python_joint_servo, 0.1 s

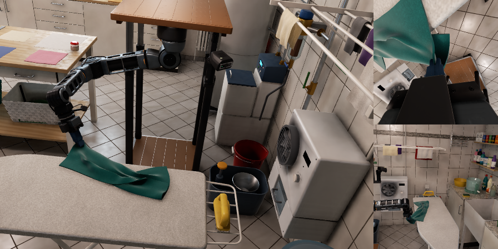R joints 86 76 -85 87 100 -84 24, 767 -344 902, 18 39 -90, -38 -82 -43, 3. Torso joints 301. Camera 1822 78 1769, -83 3 -55, -4 99 11
arm.servo_j([1.508, 1.332, -1.483, 1.515, 1.737, -1.458, 0.413])
arm.gripper.move(0.003)
torso.move(0.301)

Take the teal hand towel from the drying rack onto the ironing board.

arm.servo_j([1.501, 1.319, -1.489, 1.498, 1.725, -1.453, 0.403])
arm.gripper.move(0.000)
